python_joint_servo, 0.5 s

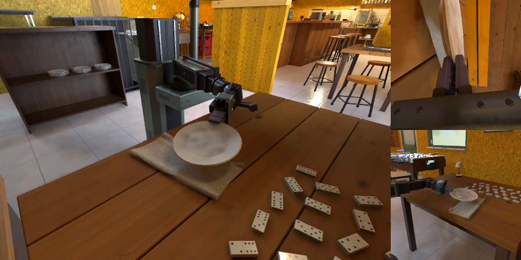R joints 18 45 31 -74 -55 -9, 558 -316 69, 30 -93 -22, 7 -21 98, 5. Torso joints 390. Camera 906 -750 359, -62 61 -50, 70 71 1
arm.servo_j([0.312, 0.045, 0.031, -1.297, -0.963, -0.157])
arm.gripper.move(0.005)
torso.move(0.390)

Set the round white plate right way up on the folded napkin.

arm.servo_j([0.484, 0.040, 0.027, -1.249, -0.712, -0.246])
arm.gripper.move(0.000)
